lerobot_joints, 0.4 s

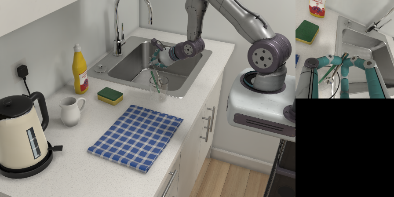R joints 17 50 131 -58 90, 506 -137 157, 80 -25 -55, -29 -96 0, 4, tips 0 -14 112, 3 2 112, -7 4 109. Torso joints 804. Camera 38 1003 781, 33 -77 -55, -92 -40 1
{"j1.pos": 17.2, "j2.pos": 50.2, "j3.pos": 130.9, "j4.pos": -57.5, "j5.pos": 90.0, "grip.pos": 3, "thumb_x.pos": 0.0, "thumb_y.pos": -13.8, "thumb_z.pos": 111.7, "index_x.pos": 2.9, "index_y.pos": 1.7, "index_z.pos": 111.8, "middle_x.pos": -7.4, "middle_y.pos": 4.3, "middle_z.pos": 109.1, "t1.pos": 803.5}

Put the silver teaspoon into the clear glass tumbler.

{"j1.pos": 17.6, "j2.pos": 59.1, "j3.pos": 128.1, "j4.pos": -63.7, "j5.pos": 89.7, "grip.pos": 0, "thumb_x.pos": 0.0, "thumb_y.pos": -8.2, "thumb_z.pos": 107.9, "index_x.pos": -2.3, "index_y.pos": -1.5, "index_z.pos": 107.3, "middle_x.pos": -5.6, "middle_y.pos": 3.0, "middle_z.pos": 107.7, "t1.pos": 803.6}
